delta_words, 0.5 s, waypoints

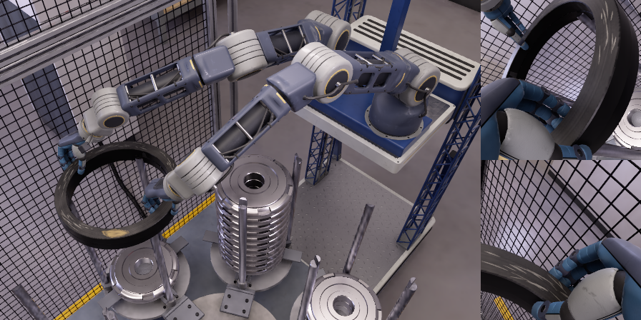R -418 872 749, -11 95 -29, -93 0 38, 24, tips 12 20 106, 18 58 106, 3 56 107, -10 54 103. L -177 875 630, -3 100 -4, 90 1 -45, 30, tips 12 -17 105, 18 -64 106, 4 -55 106, -10 -58 103. Camera 1940, 0 75 66, 100 0 0

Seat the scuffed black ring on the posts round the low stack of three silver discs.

R up 4 tipaway 0 close 17t505541478i499476489m501488493r501494497 L right 1 up 4 near 1 tipaway 0 close 23t505458481i499526492m500512493r500507498
